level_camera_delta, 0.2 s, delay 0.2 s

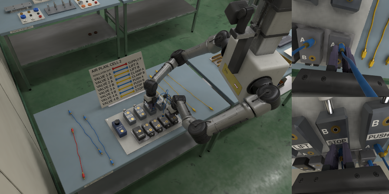R 104 1353 1092, 11 97 -20, 84 2 54, 14. L 244 1353 1034, -12 98 18, 84 0 54, 14. Base. Camera 1422, 3 76 65, 100 -4 0

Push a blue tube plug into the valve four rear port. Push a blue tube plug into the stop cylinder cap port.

R500503500500500500491 L500503500500500500491 B500500500
